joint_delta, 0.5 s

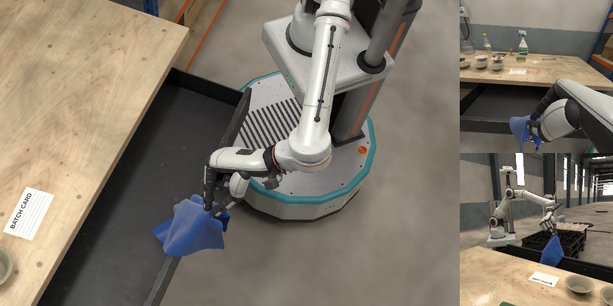R joints -56 31 80 -74 82 122, 601 470 997, 44 25 -86, 50 -86 1, 0, tips 24 51 177, 24 72 178, 9 64 89, -14 61 79, -31 59 72. Torso joints 455. Camera 853 975 2239, -24 -43 -87, -92 40 6

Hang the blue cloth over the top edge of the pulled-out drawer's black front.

R465571528497450620500t500530489i505472488m500500500r500500500l501500500
